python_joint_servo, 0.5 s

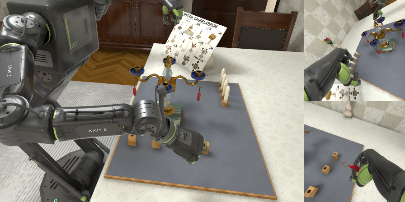R joints 58 55 -60 84 83 -50 20, 578 -265 119, -7 39 -92, 99 13 -1, 6, tips 16 32 106, 18 60 109, 6 45 65, -10 43 57, -21 41 52. L joints 61 99 -45 122 113 -55 -14, 381 331 304, 14 -11 -98, -78 60 -17, 26, tips 16 -18 106, 16 -75 107, 6 -43 74, -10 -40 66, -22 -39 59. Torso joints 400. Base. Camera 624 -777 616, -24 80 -54, 95 30 1
right.servo_j([1.018, 0.961, -1.041, 1.459, 1.449, -0.877, 0.353])
right.gripper.move(0.006)
right.move_thumb(0.016, 0.032, 0.106)
right.move_index(0.018, 0.060, 0.109)
right.move_middle(0.006, 0.045, 0.065)
right.move_ring(-0.010, 0.043, 0.057)
right.move_little(-0.021, 0.041, 0.052)
left.servo_j([1.068, 1.730, -0.788, 2.132, 1.976, -0.967, -0.247])
left.gripper.move(0.026)
left.move_thumb(0.016, -0.018, 0.106)
left.move_index(0.016, -0.075, 0.107)
left.move_middle(0.006, -0.043, 0.074)
left.move_ring(-0.010, -0.040, 0.066)
left.move_little(-0.022, -0.039, 0.059)
torso.move(0.400)
base.move(0.000, 0.000, 0.000)

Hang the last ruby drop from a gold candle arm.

right.servo_j([0.909, 0.940, -0.917, 1.395, 1.833, -0.926, 0.126])
right.gripper.move(0.000)
right.move_thumb(0.016, 0.034, 0.105)
right.move_index(0.018, 0.055, 0.107)
right.move_little(-0.021, 0.040, 0.053)
left.move_little(-0.021, -0.039, 0.059)
